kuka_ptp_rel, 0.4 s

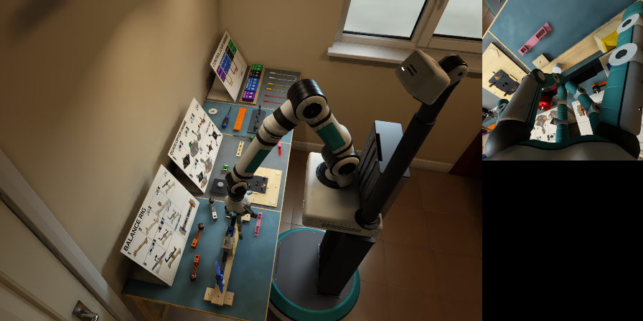R joints -24 25 128 -8 29 31, 427 145 155, -1 -7 -100, 100 0 -1, 9, tips 0 -13 145, 108 -35 133, 8 10 146, -8 10 145, -109 -36 133. Torso joints 780. Base. Camera 279 887 1378, 12 -64 -76, -98 -19 1

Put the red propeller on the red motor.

PTP_REL {A1 5.47, A2 1.79, A3 2.19, A4 19.69, A5 -6.61, A6 -23.45}
GRIP(12.8)
SET_index({index_x 2.3, index_y -0.2, index_z -2.0})
SET_little({little_x -3.2, little_y -0.5, little_z -2.2})
